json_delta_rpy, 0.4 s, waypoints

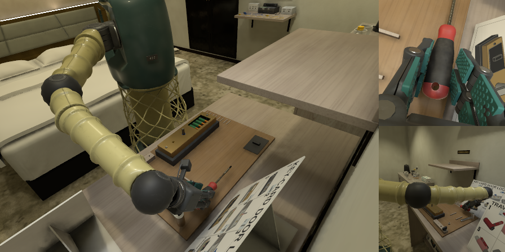R 955 -115 71, -26 58 -77, 91 41 0, 33. Base. Camera 1304 -265 620, -74 29 -61, 42 90 -9

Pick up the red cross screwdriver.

{"arm": {"position": {"x": -53.3, "y": 28.2, "z": 68.5}, "rotation": {"roll": -9.5, "pitch": -8.0, "yaw": 12.7}, "grip": 0.18}, "base": {"forward": 0.1, "left": 0.0, "turn_left": 0.0}}
